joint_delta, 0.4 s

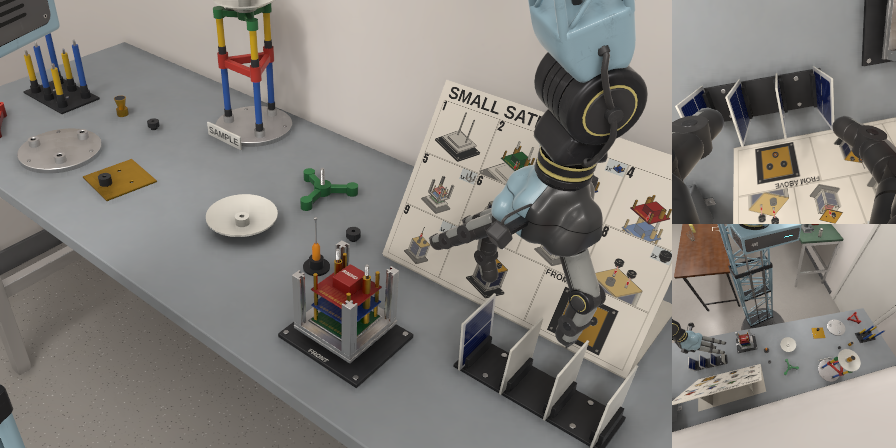R joints 68 65 9 97 -12 22 -114, 382 -552 178, 2 8 -100, 48 87 8, 99, tips 0 -67 176, 30 122 159, 0 56 178, -30 125 157. Torso joints 859. Base. Camera -328 -623 774, 74 33 -59, 41 -91 0

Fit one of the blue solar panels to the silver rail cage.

R526523520453476531451471t500513500i500502498m500481500r500500500 B500500500
